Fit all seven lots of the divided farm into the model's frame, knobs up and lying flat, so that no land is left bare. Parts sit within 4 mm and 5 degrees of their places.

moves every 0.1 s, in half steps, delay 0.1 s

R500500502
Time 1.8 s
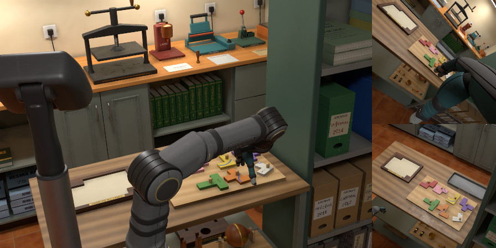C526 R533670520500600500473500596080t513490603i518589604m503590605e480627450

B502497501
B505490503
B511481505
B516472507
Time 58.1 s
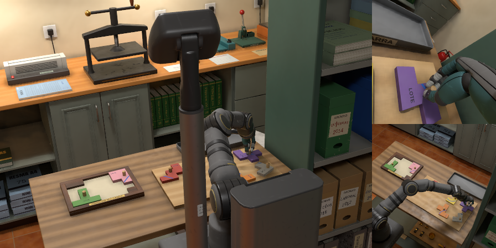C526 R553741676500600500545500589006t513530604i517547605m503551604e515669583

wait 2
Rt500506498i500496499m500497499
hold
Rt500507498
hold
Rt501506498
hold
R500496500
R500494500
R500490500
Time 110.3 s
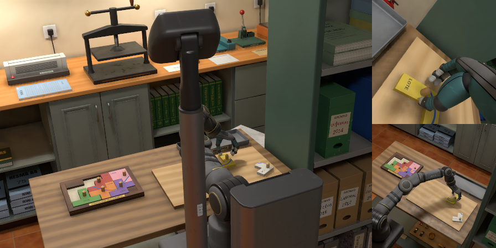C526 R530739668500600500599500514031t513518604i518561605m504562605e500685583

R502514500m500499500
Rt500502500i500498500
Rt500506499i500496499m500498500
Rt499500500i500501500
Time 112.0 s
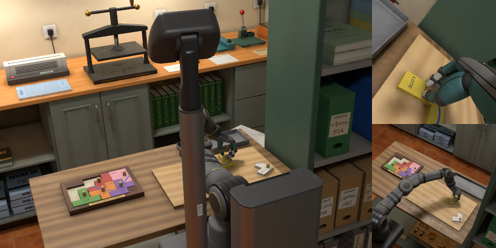C526 R530741668500600500599500514007t513529604i517548605m504550605e500686583

hold
Rm500498499
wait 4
R500500498
hold
hold
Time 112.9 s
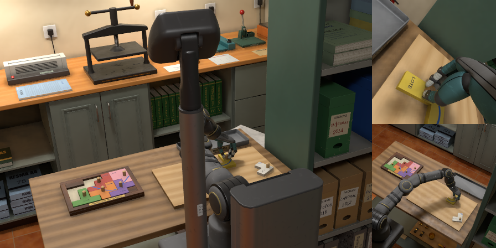C526 R530741668500600500599500514007t513529604i518548605m504549605e500686583

hold
R500496500
R500492500
R500488500
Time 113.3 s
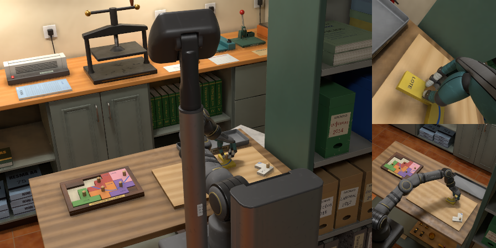C526 R530741668500600500599500514007t513529604i518548605m504549605e500686583

R500486500
R500486500
R500486500
R500486500
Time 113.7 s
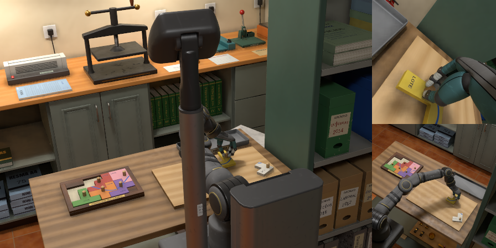C526 R530739668500600501599500514007t513529604i518548605m504549605e500685583

R502488500
hold
hold
R500498500
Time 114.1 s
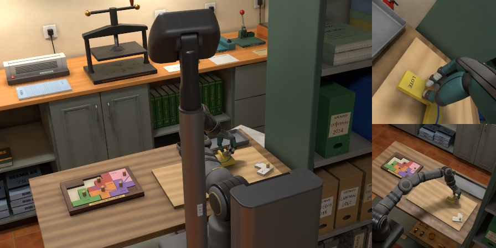C526 R530737668500600500599500514007t513529604i518548605m504549605e500684583

hold
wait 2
B500503500
B500513500
B501526500
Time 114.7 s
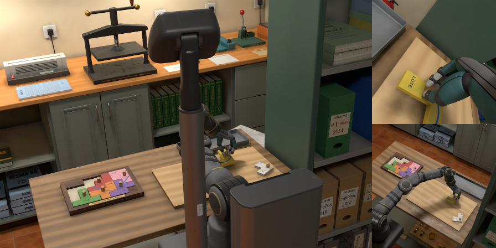C526 R530737668500600500599500514007t513529604i518548605m504549605e500684583

B502539500
B502549500
B502557500
B502561500
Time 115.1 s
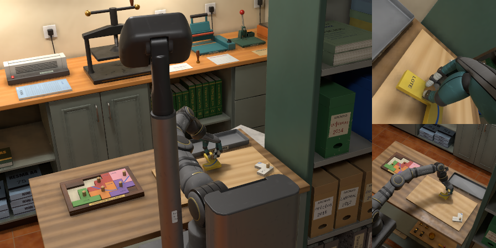C526 R513737661500600500599500514007t513529604i518548605m504549605e485684577

B502562500
B502559500
B502553499
B501544499
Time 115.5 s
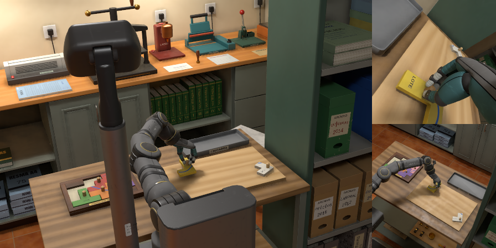C526 R488737651500600501599500514007t513529604i518548605m504549605e461684568

B501533500
B501519500
hold
R505500503499500502500
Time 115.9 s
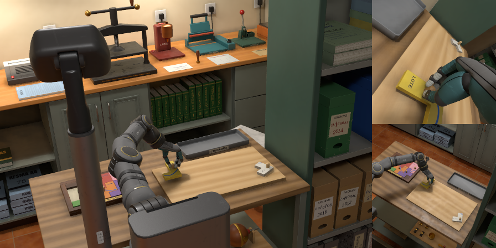C526 R477737647500600501599499514007t513529604i518548605m504549605e447684562

hold
hold
hold
R502500500
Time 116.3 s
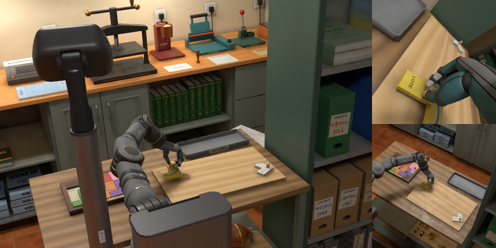C526 R477737647500600500599500514007t513529604i518548605m504549605e448684562

hold
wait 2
R500486500
R500472498500498500500
R498460499500484500500
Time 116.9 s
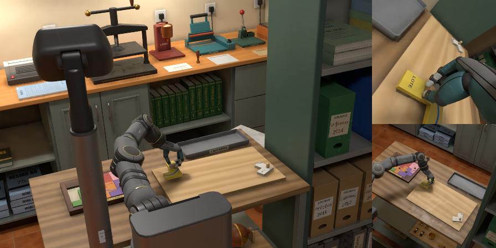C526 R478736647499600500599501514007t513529604i518548605m504549605e448684562

R496458499500470500500
R485464495500460500500
R475472492500458500500
R466482488500458498500t502505499m500497499
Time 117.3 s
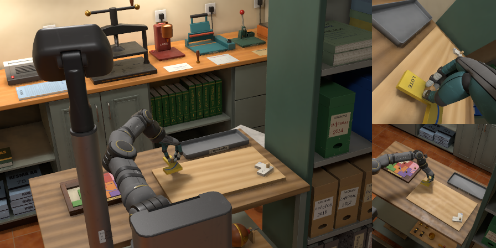C526 R476730647499600500595501531007t513529604i518548605m504549605e443678559

R464490486498458499500t502506499i499497499
R462496487498456499500t501506498
R460498487500456500500
R459498485500456500500t500504499m500498499
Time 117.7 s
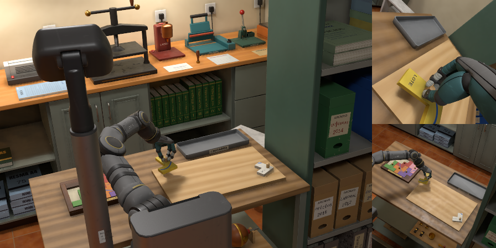C526 R470728645500600499584501554006t514529604i518548605m504548605e436670553

R459500485500456500500i500498499
R459498485500458498500
R459498485500458500500
R459498485498456500500
